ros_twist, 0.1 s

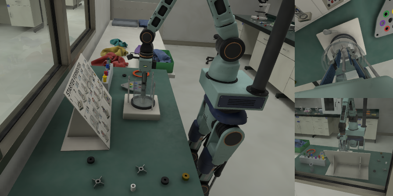R 395 -49 117, 0 0 -100, -8 -100 0, 26. Base. Camera 451 933 642, -7 -86 -50, -100 4 8

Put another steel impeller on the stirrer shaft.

twist: {linear: {x: 0.001, y: 0.000, z: 0.154}, angular: {x: 0.00, y: 0.00, z: 0.00}}
gripper: {position: 0.026}
cmd_vel: {linear: {x: 0.000, y: 0.000}, angular: {z: 0.00}}
